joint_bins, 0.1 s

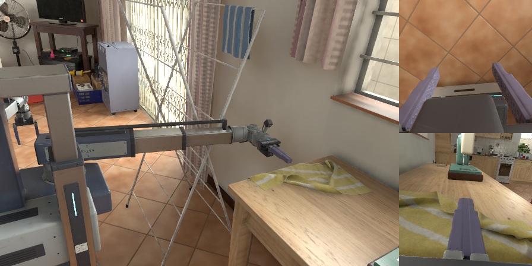R joints 103 175 175 89 83 90, -352 -881 817, -100 10 2, 10 100 0, 0. L joints -19 120 120 0 -90 19, 654 -42 577, 0 0 -100, 0 -100 0, 80. Torso joints 325. Camera -990 -148 1343, 78 -45 -43, -47 -88 5

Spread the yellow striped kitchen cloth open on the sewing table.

130 121 121 130 130 128 0 128 128 128 128 128 128 255 128
